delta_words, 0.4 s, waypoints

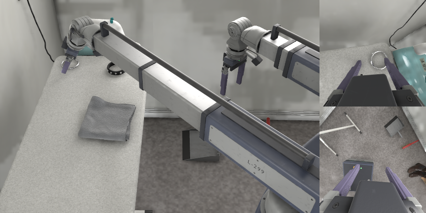R 250 879 1057, 0 100 0, 73 0 68, 80. L -357 841 1161, -42 84 35, 20 -29 94, 70. Camera 1760, -1 68 73, 100 1 0

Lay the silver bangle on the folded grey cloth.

R right 0 L left 4 down 15 away 2 tipnear 5 tipright 6 close 40
